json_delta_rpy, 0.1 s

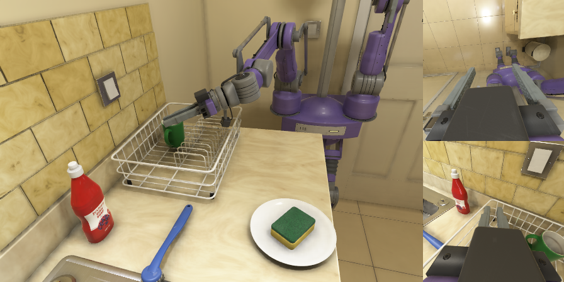R 691 -483 217, 42 -86 -29, -90 -44 0, 14. L 289 158 411, 0 0 -100, 0 -100 0, 80. Camera 1268 -158 536, -81 -28 -52, -29 96 -7

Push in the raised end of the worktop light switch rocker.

{"right": {"position": {"x": -6.6, "y": -21.6, "z": 7.5}, "rotation": {"roll": -1.2, "pitch": -0.9, "yaw": -1.7}, "grip": 0.11}}
